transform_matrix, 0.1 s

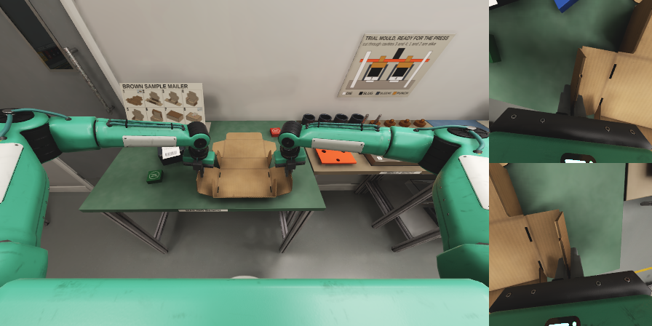R 563 -186 66, 0 -16 -99, 1 -99 16, 2. L 561 187 65, 0 16 -99, 1 -99 -16, 2. Base. Head 0 48. Camera 135 0 611, 67 0 -75, 0 -100 0
right matrix: 1.000 0.007 -0.003 0.563 0.007 -0.987 -0.161 -0.186 -0.004 0.161 -0.987 0.066; gripper: 0.002
left matrix: 1.000 0.005 -0.004 0.561 0.006 -0.987 0.159 0.187 -0.003 -0.159 -0.987 0.065; gripper: 0.002
base: 0.000 0.000 0.000
head: 0.000 0.837

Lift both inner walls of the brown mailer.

right matrix: 1.000 0.016 -0.002 0.562 0.015 -0.970 -0.244 -0.158 -0.006 0.243 -0.970 0.086; gripper: 0.000
left matrix: 1.000 -0.005 -0.003 0.561 -0.004 -0.971 0.239 0.160 -0.004 -0.239 -0.971 0.085; gripper: 0.000
